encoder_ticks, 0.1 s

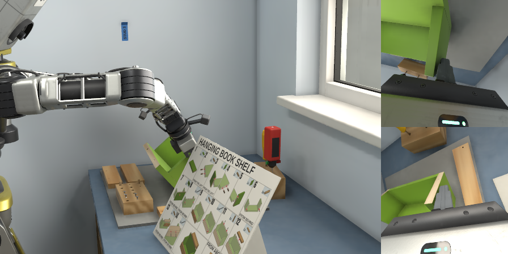R joints 95 30 -115 89 -118 47 91, 593 -122 146, 54 11 -83, -20 -94 -26, 0. L joints 73 25 -69 47 81 -67 -5, 657 193 142, 29 -30 -91, 40 90 -17, 0. Torso joints 442. Base. Camera -92 -1554 613, 41 89 -22, 91 -42 -3
3127,2392,737,3058,711,2584,3086,0,2883,2335,1259,2587,2973,1281,1996,0,442,0,0,2048

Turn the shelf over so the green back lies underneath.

3134,2370,755,3034,708,2565,3071,0,2896,2327,1270,2577,2983,1283,1989,0,442,0,0,2048
